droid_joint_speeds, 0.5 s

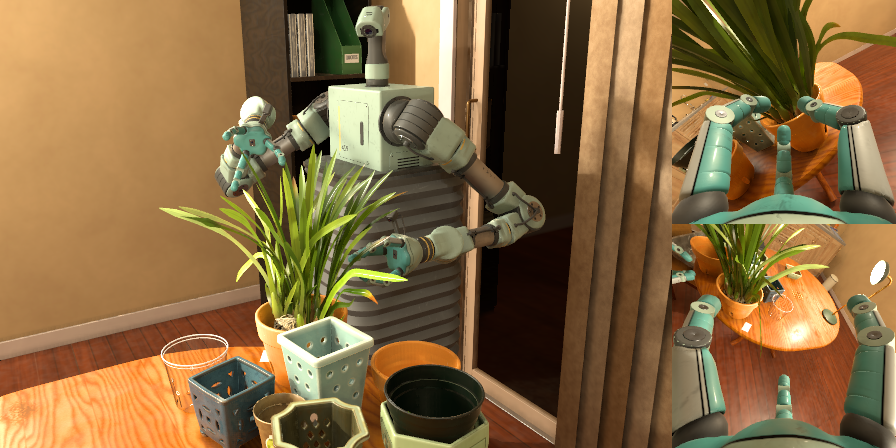R joints 54 19 -40 140 79 -98 148, 428 58 1134, 46 80 -37, 87 -50 1, 142, tips 0 -82 147, 71 41 147, -71 41 147. L joints -50 16 24 137 -7 1 124, 306 374 949, 100 6 4, 6 -100 0, 37, tips 0 26 147, 23 -13 147, -23 -14 147. Torso joints 380. Camera 936 1421 1398, -46 -84 -28, -87 49 -3

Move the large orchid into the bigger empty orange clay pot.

[0.00, 0.00, 0.00, 0.00, 0.00, 0.00, 0.00, 0.00, 0.000, 0.000, 0.000, 0.000, 0.000, 0.000, 0.000, 0.000, 0.000, -0.01, 0.01, 0.00, 0.00, 0.01, 0.01, 0.00, 0.74, 0.000, 0.000, 0.000, 0.000, 0.000, 0.000, 0.000, 0.000, 0.000, 0.000]
